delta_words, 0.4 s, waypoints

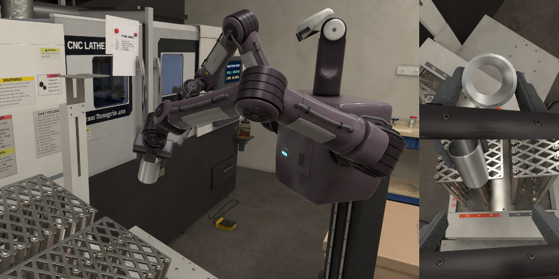R -143 316 1247, -40 72 -57, -91 -21 37, 110. L -169 360 1108, -17 68 71, 98 22 3, 62. Camera 1656, 1 25 97, 100 -4 0

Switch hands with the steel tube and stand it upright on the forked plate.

R right 23 down 30 near 21 tipnear 1 ccw 12 tipleft 2 L right 36 up 5 away 46 tipnear 1 cw 11 tipleft 2 close 10
